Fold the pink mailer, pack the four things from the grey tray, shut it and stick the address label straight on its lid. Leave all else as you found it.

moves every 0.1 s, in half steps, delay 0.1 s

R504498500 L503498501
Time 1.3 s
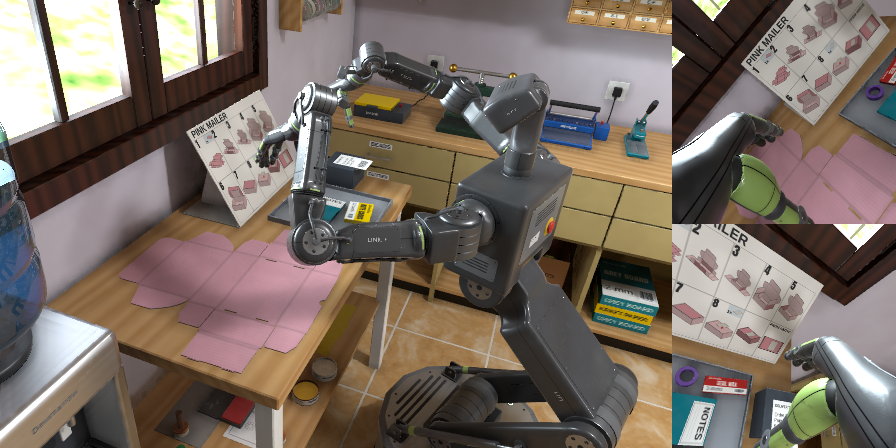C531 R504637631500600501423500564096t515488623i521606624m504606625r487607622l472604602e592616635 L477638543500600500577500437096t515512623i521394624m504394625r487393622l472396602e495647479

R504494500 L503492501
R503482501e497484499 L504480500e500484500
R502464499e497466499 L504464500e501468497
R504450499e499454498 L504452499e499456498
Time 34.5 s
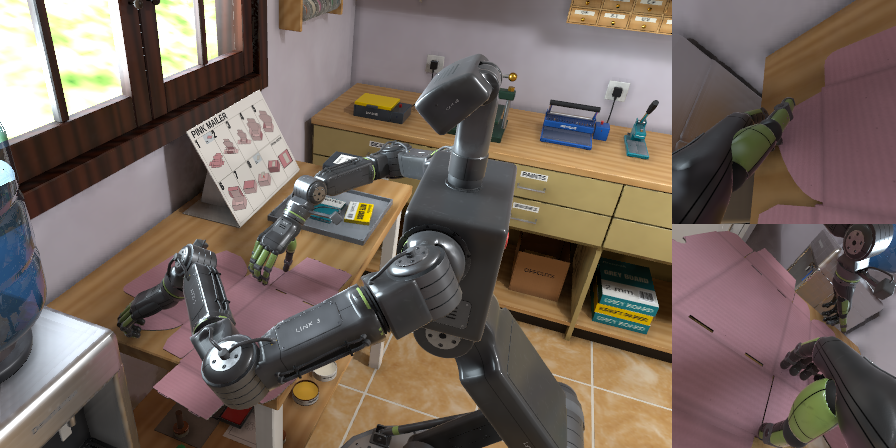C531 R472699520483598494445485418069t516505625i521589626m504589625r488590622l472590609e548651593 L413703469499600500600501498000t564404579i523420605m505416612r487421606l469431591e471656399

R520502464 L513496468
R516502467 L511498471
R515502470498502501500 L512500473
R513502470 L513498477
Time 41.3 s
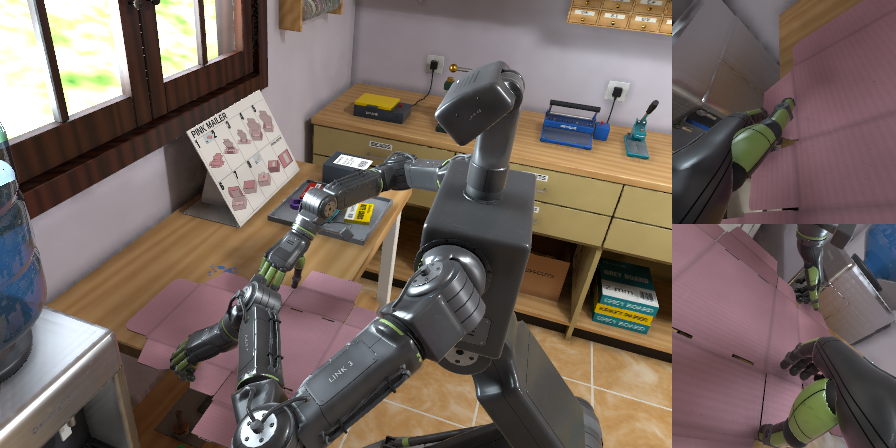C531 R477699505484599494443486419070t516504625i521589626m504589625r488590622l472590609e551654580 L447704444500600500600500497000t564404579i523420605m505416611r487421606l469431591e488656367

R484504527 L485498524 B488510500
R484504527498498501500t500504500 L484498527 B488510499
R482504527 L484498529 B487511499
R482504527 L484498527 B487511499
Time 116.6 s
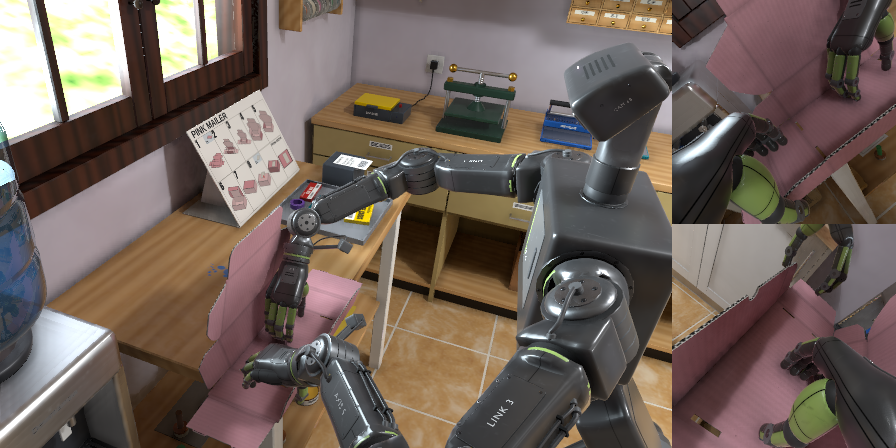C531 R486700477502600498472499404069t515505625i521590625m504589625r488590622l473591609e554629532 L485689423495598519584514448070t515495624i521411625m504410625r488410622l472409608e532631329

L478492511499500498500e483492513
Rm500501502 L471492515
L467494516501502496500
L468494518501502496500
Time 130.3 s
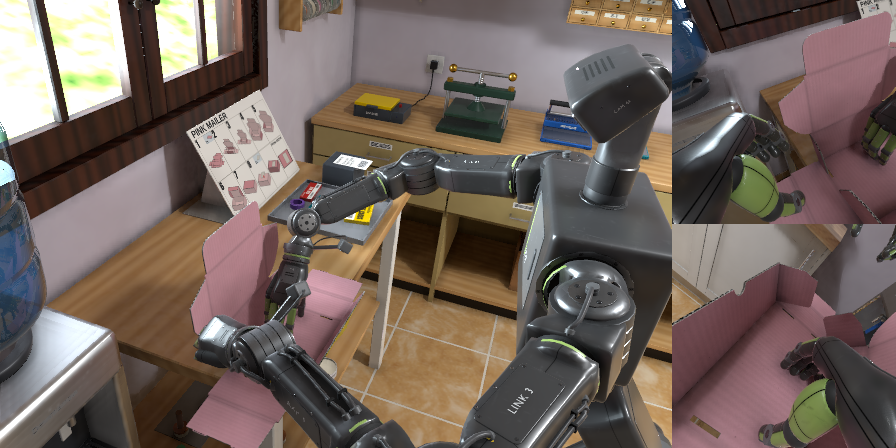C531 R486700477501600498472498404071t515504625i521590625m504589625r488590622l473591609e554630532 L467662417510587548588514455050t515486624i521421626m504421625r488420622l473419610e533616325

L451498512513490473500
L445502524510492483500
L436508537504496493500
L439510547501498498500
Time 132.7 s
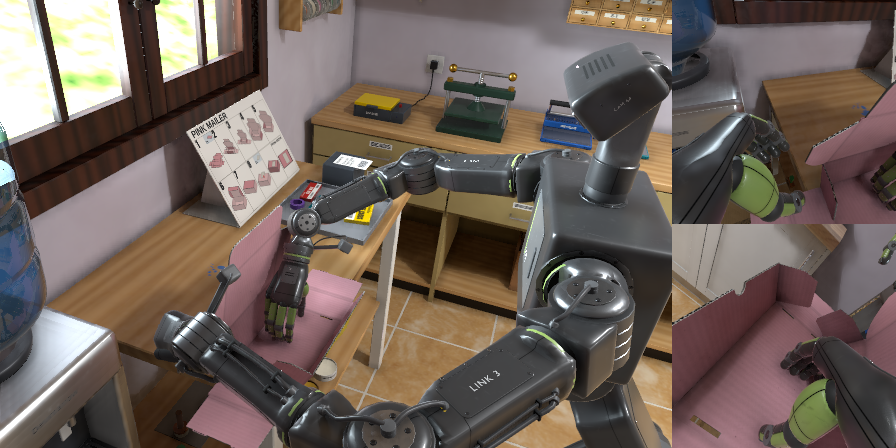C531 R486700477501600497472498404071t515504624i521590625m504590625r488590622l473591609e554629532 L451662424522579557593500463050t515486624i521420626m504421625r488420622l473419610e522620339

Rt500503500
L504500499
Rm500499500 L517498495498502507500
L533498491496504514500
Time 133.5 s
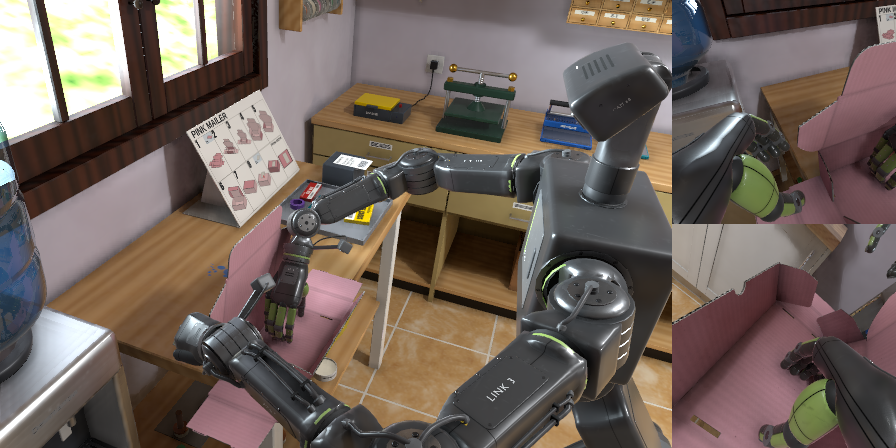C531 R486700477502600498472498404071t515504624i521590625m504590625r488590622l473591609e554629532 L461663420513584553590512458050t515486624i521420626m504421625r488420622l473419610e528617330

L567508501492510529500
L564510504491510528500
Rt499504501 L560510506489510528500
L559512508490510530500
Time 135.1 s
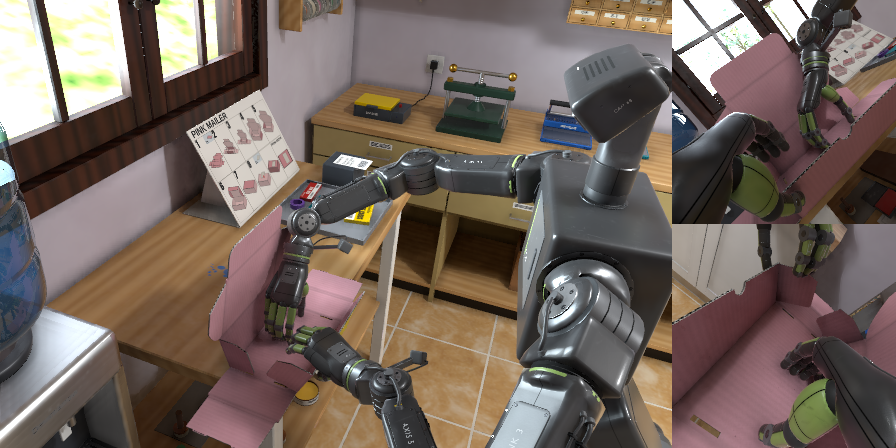C531 R486700477501600498472498404070t515504625i521590625m504590625r488590622l473591609e554630532 L499685436458578545554562443050t515486624i521420626m504421625r488420622l473419610e545647327

L488498508
L484492509
L480488510
Rm500498500 L476484511e478488511
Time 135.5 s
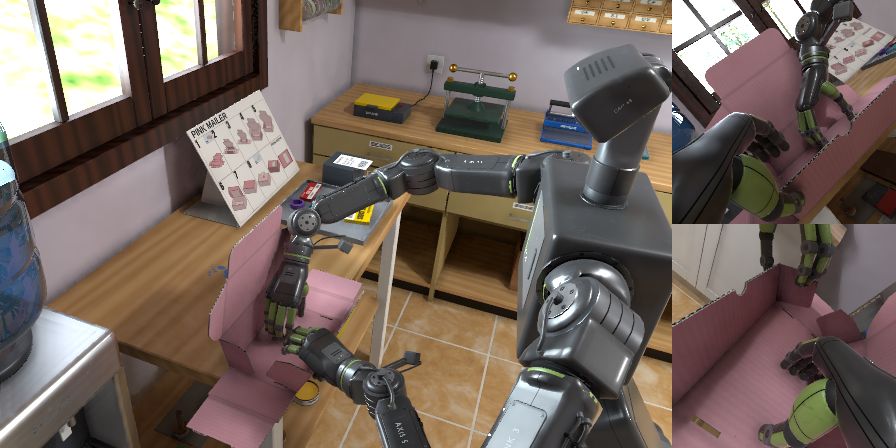C531 R486700477501600498472498404070t515504625i521590625m504590626r488590622l473591609e554630532 L496686438458578545554562443050t515486624i521420626m504421625r488420622l473419610e543648328

Rt499504500 L478484511
L481484507
L491490505
Rm500497501
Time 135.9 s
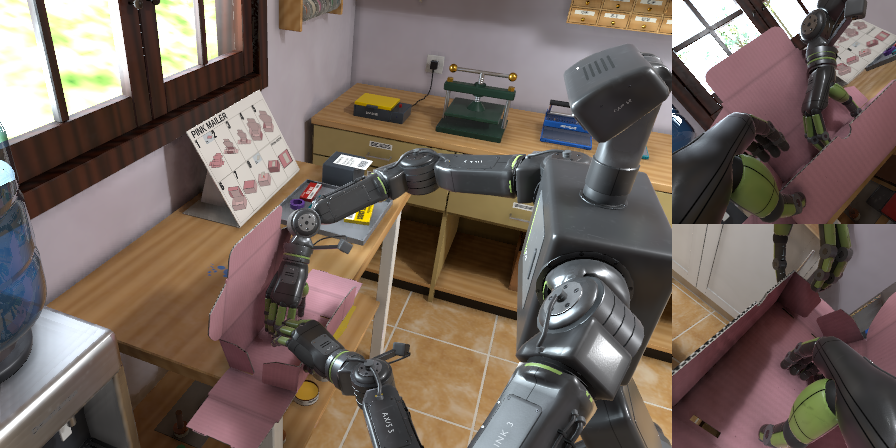C531 R486700477502600498472498404071t515504624i521590625m504590625r488590622l473591609e554630532 L491683440458579545554562443052t515487625i521420626m504421625r488420622l473419610e539646330

Lt500498500
hold
Lt500497500
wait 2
L511486488501500502500t500500499i500498500m500498500r500498500l500497500
L521474471504502505500
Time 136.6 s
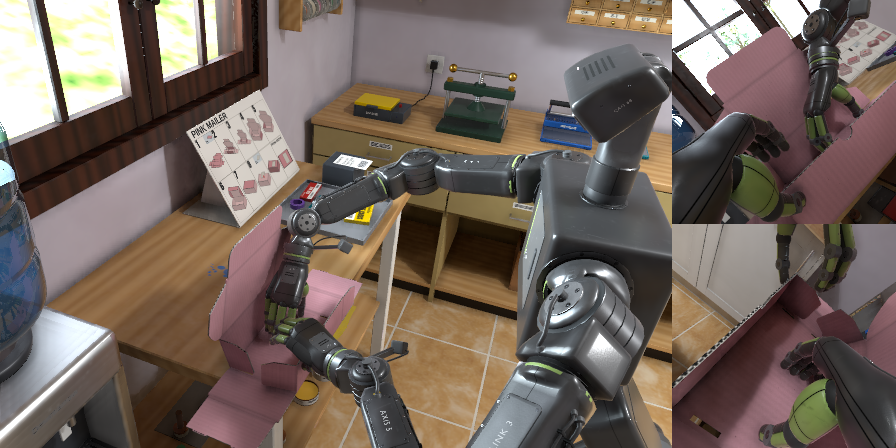C531 R486700477501600498472498404071t515504624i521590625m504590625r488590622l473591609e554630532 L491683440458578545554562443051t515486625i521420626m504421625r488420622l473419610e539646330

L523480450509504508500t500502500m500498500r500498500
L519492436511506509500
L512502440510508507500
L503508453507508504500t500501500
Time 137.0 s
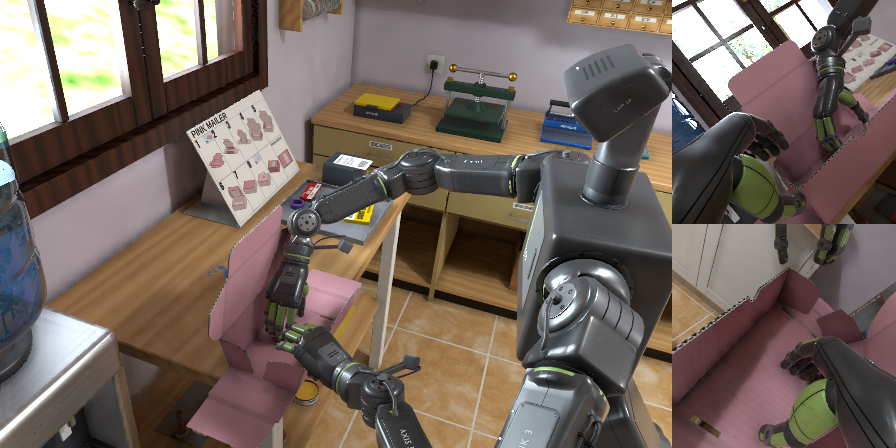C531 R486700477501600498472498404071t515504624i521590625m504590625r488590622l473591609e554630532 L495679430455574550549568445054t515487624i521419626m504418625r487418622l473416610e548642321

L497512461506506505500
Rt500505500 L497510461506504505500
Rm500497500 L497512459506504505500e537502485
L497514459506506507500
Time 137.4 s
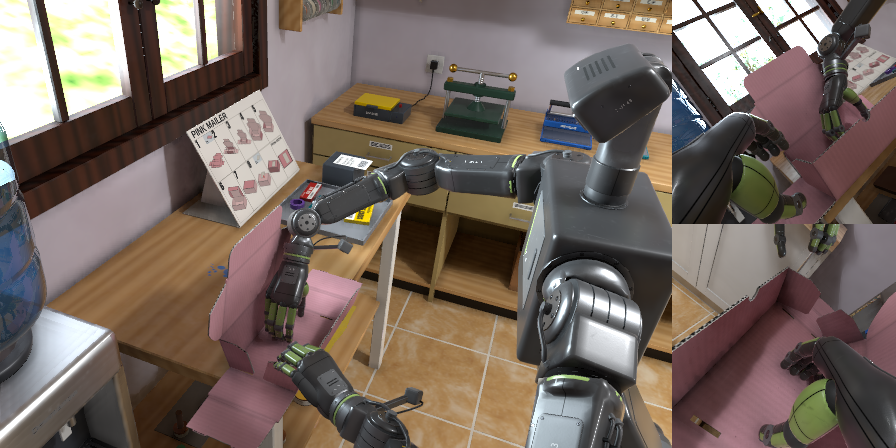C531 R486700477501600497472498404071t515504624i521590625m504590625r488590622l473591609e554630532 L495681421455569556544572447055t515488624i521419626m504418625r487418622l473416610e559642316

L497516461506506507500
L500514465507506504500e485462490
Rm500496501 L502514470507506504500e476462495
L502516477505506503500e475470499
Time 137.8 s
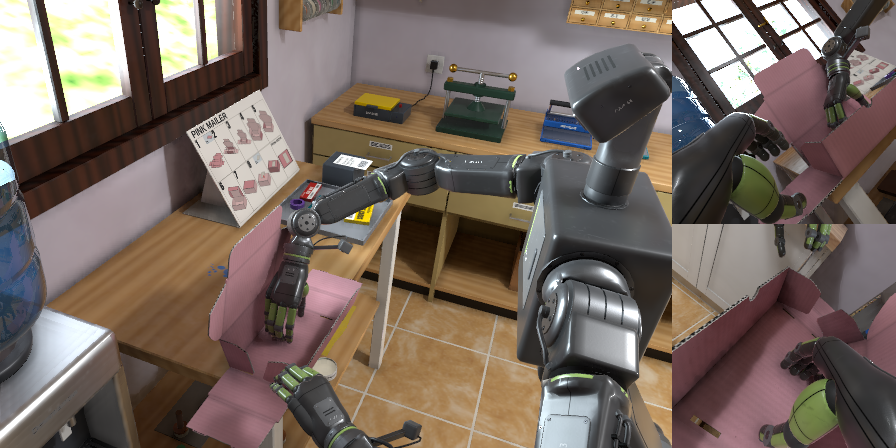C531 R486700477502600498472498404071t515504624i521590625m504590625r488590622l473591609e554630532 L494684412454565561539576449055t515488624i521419626m504418625r487418622l473416610e560637313

L503516482502504501500e472474504
L504516484502502501500e469474507
L502518485503502503500e464474511
Rm501496501 L504520484e462476513
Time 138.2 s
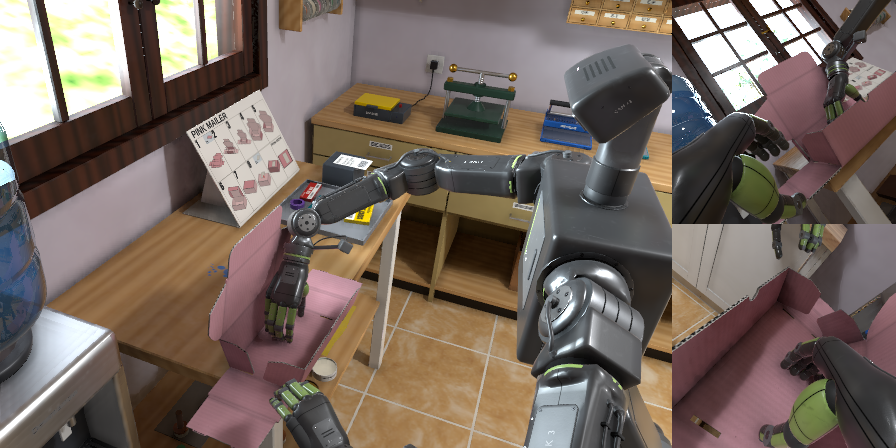C531 R486700477501600497472498404071t515504624i521590625m504590625r488590622l473591609e554630532 L494688407455562565536579450055t515488624i521419626m504418625r487418622l473416610e554631314

L504518484502502501500e461478516
Rt500506501 L502514487e470484513
hold
hold
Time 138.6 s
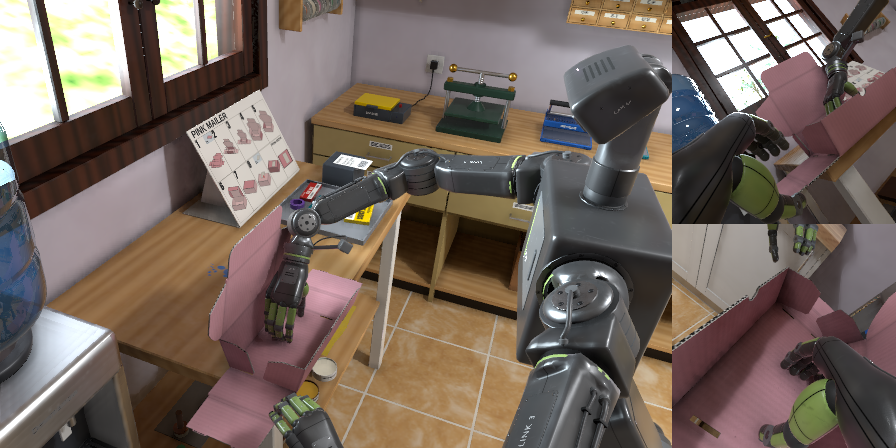C531 R486700477501600497472498404070t515504624i521590625m504589625r488590622l473591609e554630532 L494691404455559567534580451055t515488624i521419626m504418625r487418622l473416610e546626316

hold
hold
L502498501
L504500501
Rm500496500 L509508495495496497500
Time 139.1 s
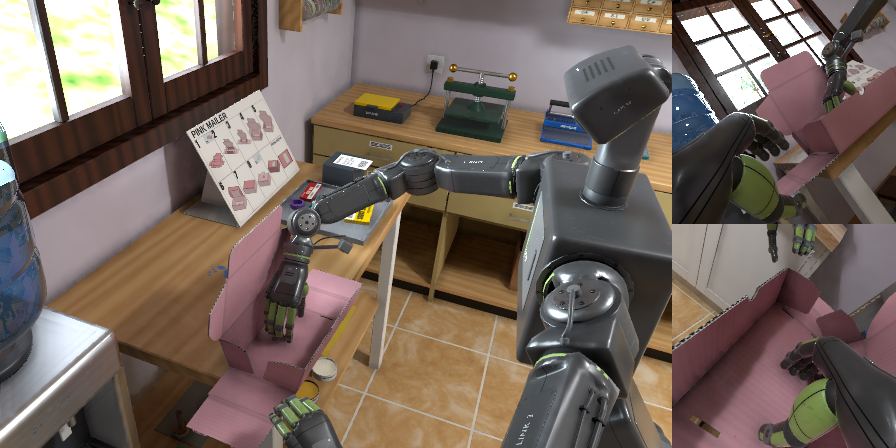C531 R486700477501600498472498404070t515504625i521590625m504589626r488590622l473591609e554630532 L495692404455560566534580451055t515488624i521419626m504418625r487418622l473416610e546626317

L512518490490492493500
L514528483482490489500
L516536483478488483500
Rt499505500 L512542484478486481500
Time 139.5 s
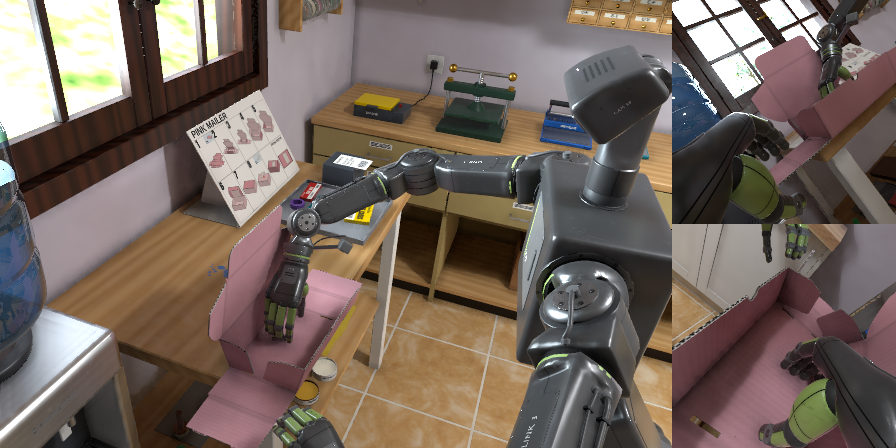C531 R486700477502600498472498404070t515504625i521590625m504589625r488590622l473591609e554630532 L497697400455569558543573446055t515488624i521419626m504418625r487418622l473416610e548625315

L509544487478486481500
L505544488476486482500
L504542491478488481500
L502536493483492484500
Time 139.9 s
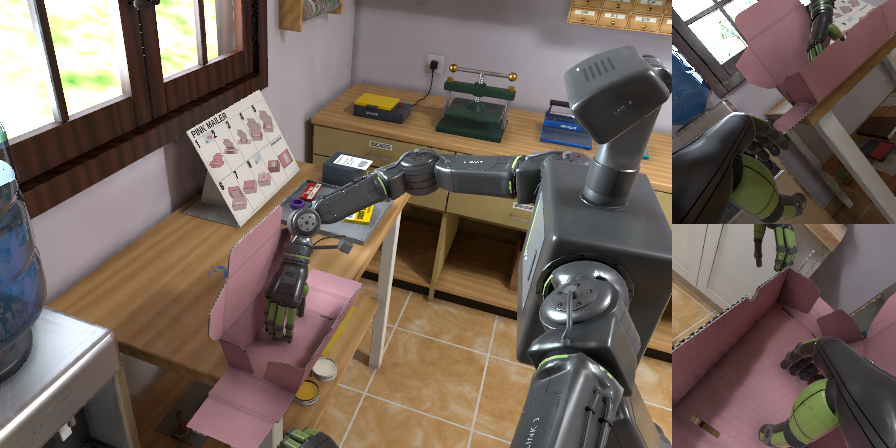C531 R486700477501600498472498404070t515504625i521590625m504589625r488590622l473591609e554630532 L498708397461583541558556441055t515488624i521419626m504418625r487418622l473416610e549626315

Rt500505500 L503526495488494489500
L501512498
L502502499498498499500
Rm500497500
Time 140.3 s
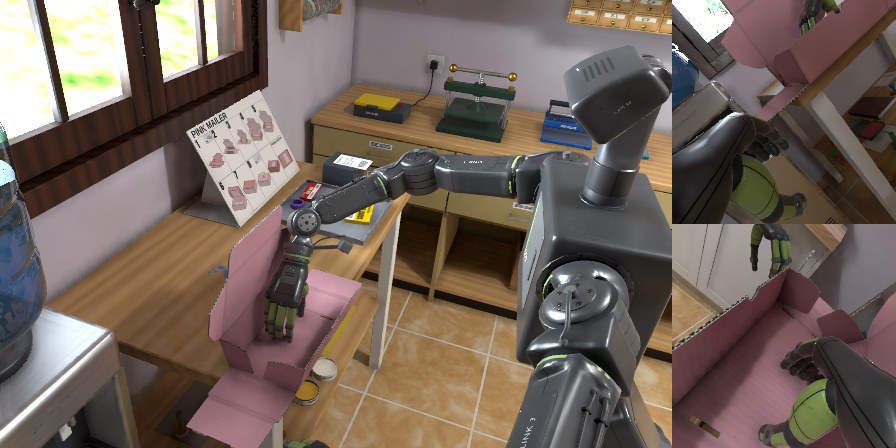C531 R486700477501600498472498404070t515504624i521590625m504589625r488590622l473591609e554630532 L499713395466588534564548440055t515488624i521419626m504418625r487418622l473416610e548627316

hold
hold
L499500502498500501500
L496506501496502499500
L492514502491504498500
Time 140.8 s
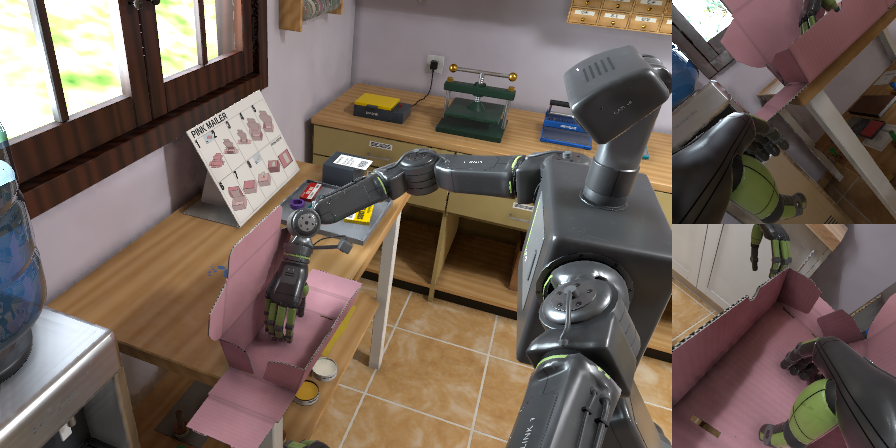C531 R486700477502600498472498404070t515504624i521590625m504590625r488590622l473591609e554630532 L499713395466588533564547439055t515488624i521419626m504418625r487418622l473416610e547627316

Rm500496501 L491522505487506498500e494514508
L488528508485508498500
Rt500505500 L488534508484508496500e497526511
L489534512484510494500e500534513
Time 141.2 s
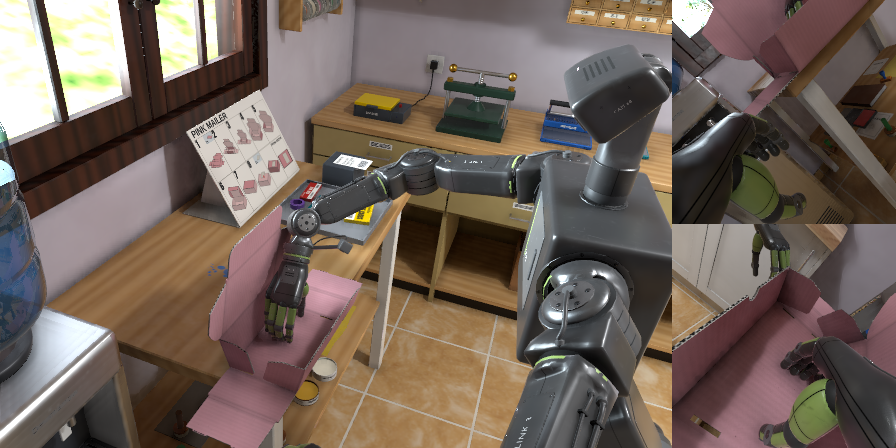C531 R486700477502600498472498404070t515504624i521590625m504590625r488590622l473591609e554630532 L497718395469591526562541433055t515488624i521419626m504418625r487418622l473416610e546629318

L493538512485514492500e501536512
L493534519489516491500e502540514
L496532522493516492500e506544515
L499526525500516492500
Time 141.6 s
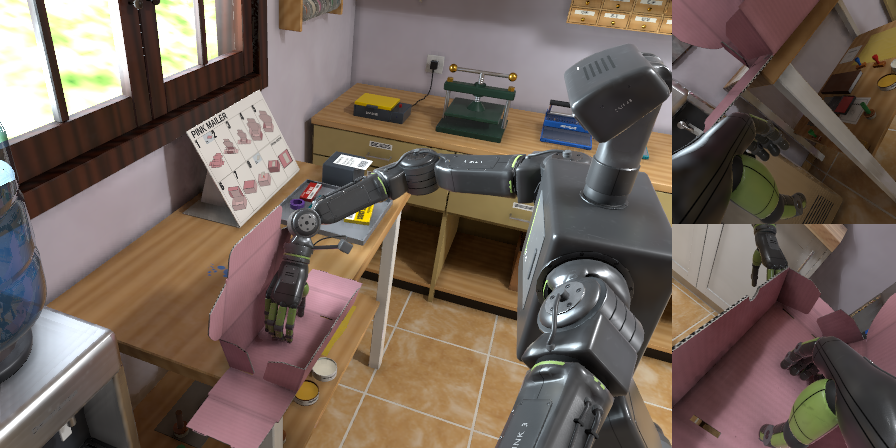C531 R486700477501600498472498404070t515504624i521590625m504589625r488590622l473591609e554630532 L495727398476595519557530423055t515488624i521419626m504418625r487418622l473416610e546637321

L499520525506518492500
L499512525511516495500e525552514
L502506520516514499500e527546513
L495496518524510503500
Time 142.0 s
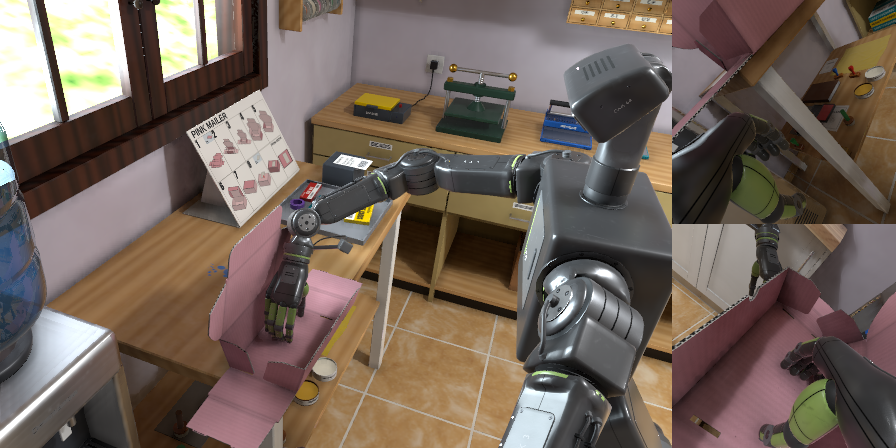C531 R486700477501600497472498404070t515504624i521590625m504589625r488590622l473591609e554630532 L495732403485596525549529418055t515488624i521419626m504418625r487418622l473416610e549648324

Rt500505501 L492492509525506507500e534544511
L489488499526502509500
L485482492525500514500e534532509
L487484483523496516500
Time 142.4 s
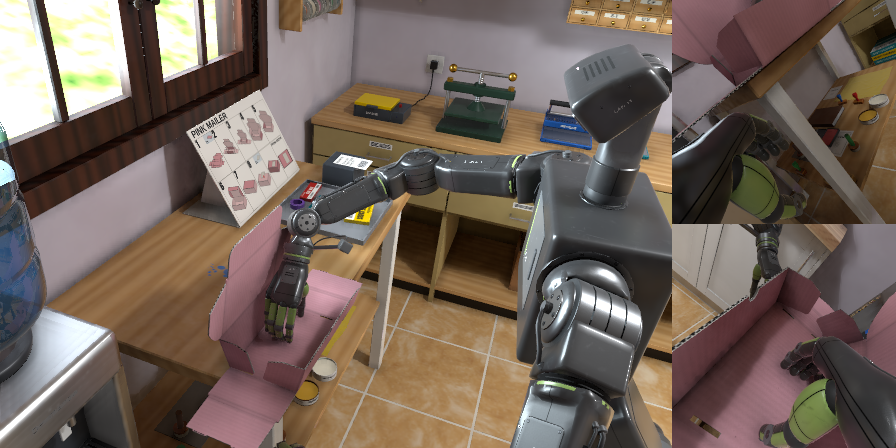C531 R486700477501600498472498404070t515504625i521590625m504589625r488590622l473591609e554630532 L493730406483589543543546422055t515488624i521419626m504418625r487418622l473416610e556657326

L488484479521492517500e531524508
L489486476517492514500
Rt500505500 L489488478512492513500
L493492483509494510500
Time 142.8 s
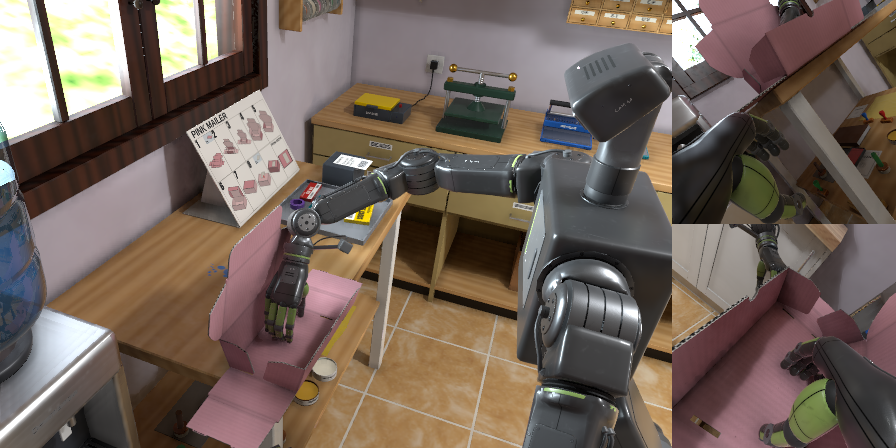C531 R486700477501600498472498404070t515504625i521590625m504589625r488590622l473591609e554629531 L489726402471578555539562433055t515488624i521419626m504418625r487418622l473416610e563662327

L497494490506496505500
hold
hold
Rm501497500
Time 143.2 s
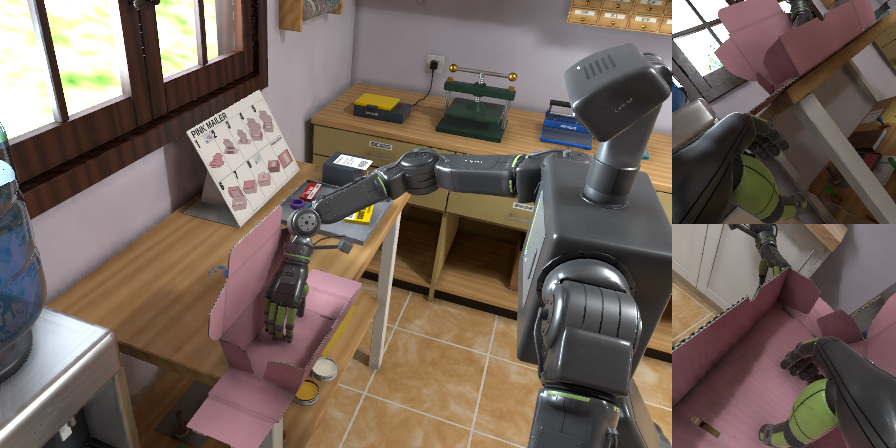C531 R486700477502600498472498404070t515505624i521590625m504589625r488590622l473591609e554630531 L488725399466574558539567437055t515488624i521419626m504418625r487418622l473416610e566663328

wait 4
L501496502
hold
Rm500497501
hold
hold
Rt500504500 L492500507506500505500
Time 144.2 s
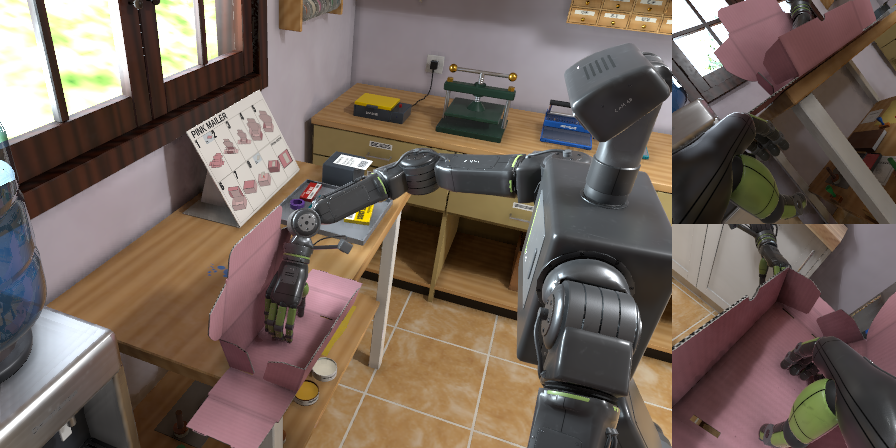C531 R486700477501600498472498404070t515505624i521590625m504589625r488590622l473591609e553629531 L488725399466574558539567437055t515488624i521419626m504418625r487418622l473416610e565663328

L481500512513502509500
L470498519520504513500
L464496521525504516500
L466494520528504517500
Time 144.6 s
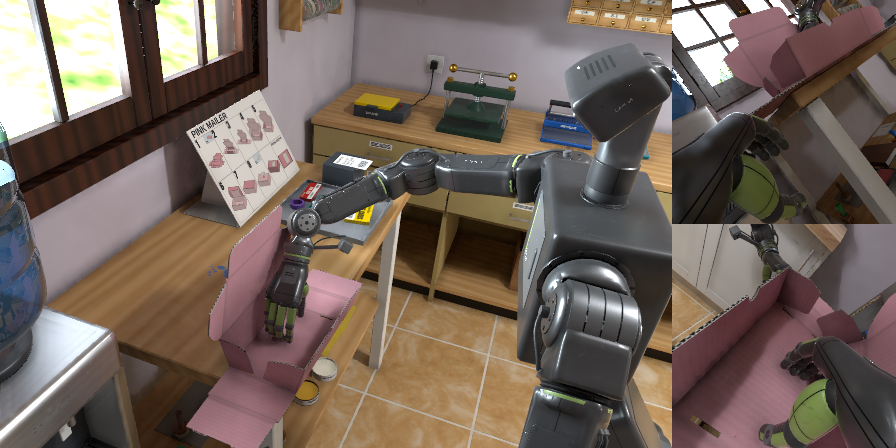C531 R486700477501600498472498404070t515504624i521590625m504589625r488590622l473591609e554630532 L483725402462564566532577444055t515488624i521419626m504418625r487418622l473416610e563668334

L472490517527506515500
L478480511517512510500
L481468507507518504500
L484452501500520500500
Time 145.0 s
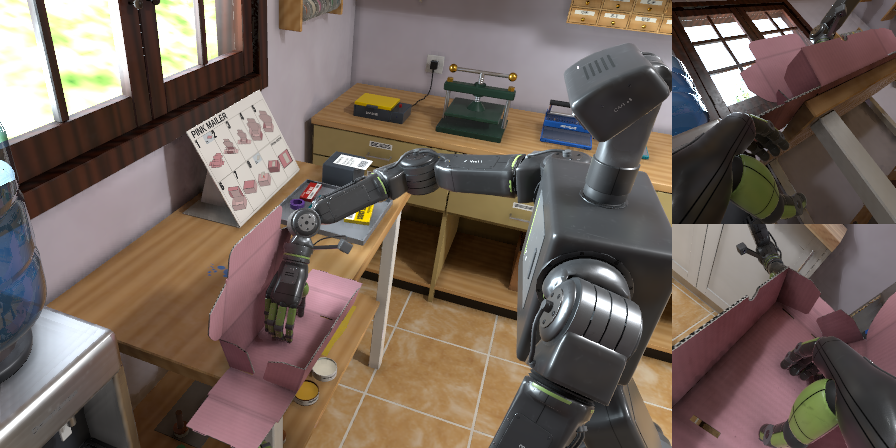C531 R486700477501600498472498404070t515504624i521590625m504589625r488590622l473591609e554630532 L477721406462549578521587456055t515488624i521419626m504418625r487418622l473416610e555673347

L484440496498520499500
L486434496500520500500
L485434498500522500500
L483438507498524499500
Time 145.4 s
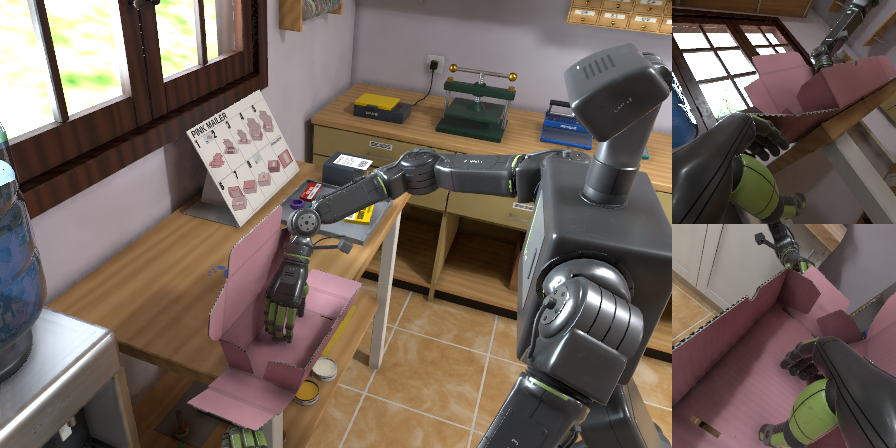C531 R486700477501600498472498404070t515504624i521590625m504589625r488590622l473591609e554630532 L474709405474549583514587453055t515488624i521419626m504419625r487418622l473416610e548667344

L481442514494526500500m500499500
L483446522494526500500
L487448527492526500500
L493456527494522500500
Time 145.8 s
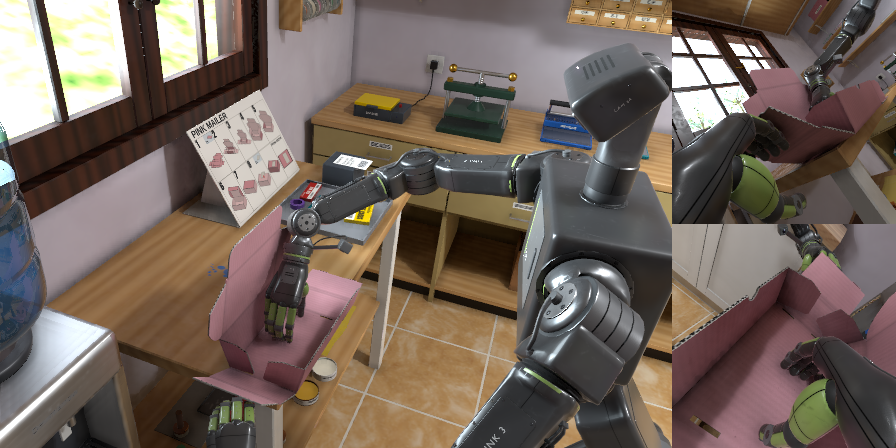C531 R486700477501600498472498404070t515504624i521590625m504589625r488590622l473591609e554630532 L470697408491552585505585448055t515488624i521419626m504419625r487418622l473416610e538660345

L496468522496516499500m500499500
L500484513496508499500
Lm500498500
hold
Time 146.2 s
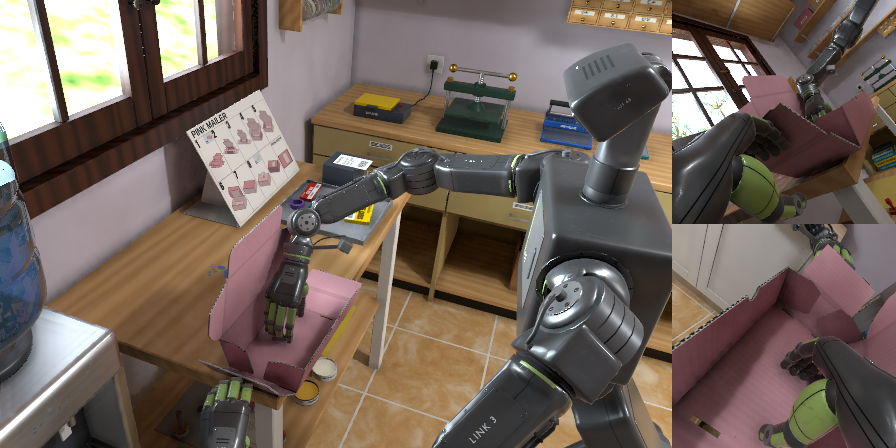C531 R486700477501600498472498404070t515504624i521590625m504589625r488590622l473591609e554629532 L470692412499555583500583445055t515488624i521419626m504419625r487418622l473416610e533656348

L502498501500500500500
L501496502
L502490506500504500500
Rm499498501 L503482512498506501500
L504476520498510501500m499498500
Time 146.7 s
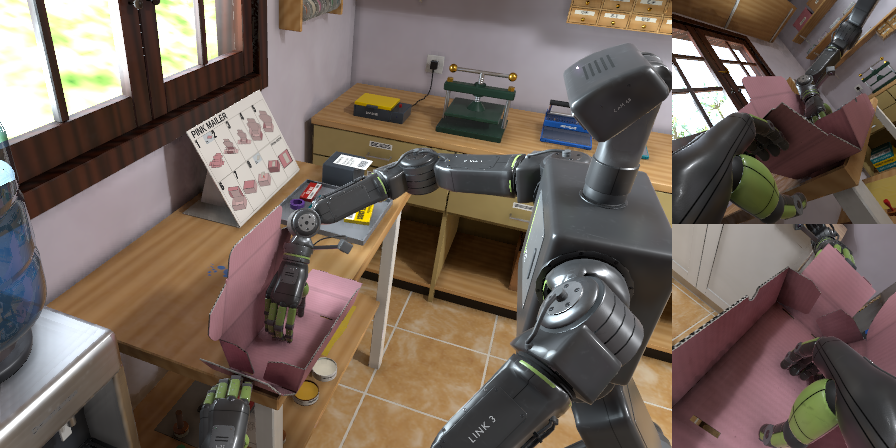C531 R486700477501600498472498404070t515504624i521590625m504589625r488590622l473591609e554629532 L470691412501555583499583445055t515488624i521419626m504418625r487418622l473416610e532656348

L505470526496512501500
L506470529496514501500
L506476529496514501500
L507482531498510501500
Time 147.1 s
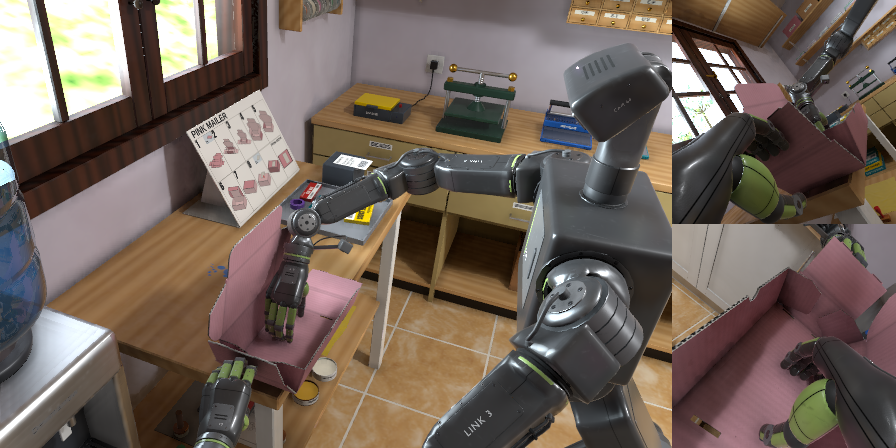C531 R486700477501600497472498404070t515504624i521590625m504589625r488590622l473591609e554630532 L471686417508558581494582443055t515488624i521419626m503417625r487418622l473416610e530653349

Rm500498500 L508488533498508499500i500499500m501499500
L510490535496506499500m501501500
Rt500504501 L513490536496504501500i500498500
L513490536498504501500
